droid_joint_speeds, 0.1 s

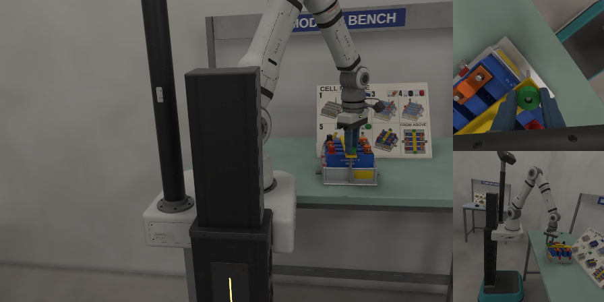R joints 45 22 124 0 33 79, 356 -299 127, 0 0 -100, -83 56 0, 28. Torso joints 573. Base. Camera -898 -154 532, 93 20 -31, 19 -98 -6

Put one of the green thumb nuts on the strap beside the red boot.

[0.01, 0.03, -0.06, 0.05, 0.11, 2.03, 0.99, 0.000, 0.000, 0.000, 0.00]
